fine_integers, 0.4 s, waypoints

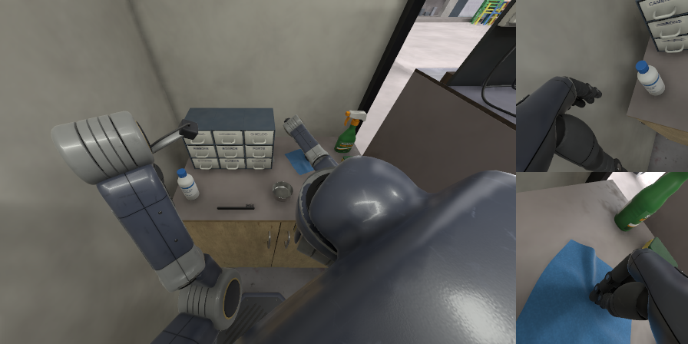R 365 -681 17, -3 2 -100, -43 -90 -1, 0, tips 13 50 123, 22 49 125, 3 48 125, -13 48 122, -28 49 109. L 424 -62 281, 0 0 -100, -100 0 0, 96, tips 15 12 123, 21 -106 124, 4 -106 125, -13 -107 122, -28 -104 102. Head -45 48. Camera 89 -59 613, 47 -47 -75, -71 -71 0
36481,-68124,1700,-30486,6860,532,0,1331,4971,12313,2215,4879,12521,322,4786,12543,-1259,4766,12154,-2807,4940,10911,42395,-6187,28100,-22215,22212,65,9600,1503,1198,12309,2111,-10566,12424,401,-10619,12530,-1255,-10690,12154,-2815,-10436,10223,-7840,8389

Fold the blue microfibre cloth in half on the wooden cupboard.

36596,-67545,2638,-30489,6862,521,3816,1541,1946,12394,2112,7340,12540,201,7488,12600,-1241,7534,12198,-2810,7564,11004,42369,-6134,28126,-22218,22212,30,9600,1503,1198,12309,2111,-10566,12424,401,-10619,12530,-1255,-10690,12154,-2815,-10436,10223,-7842,8389
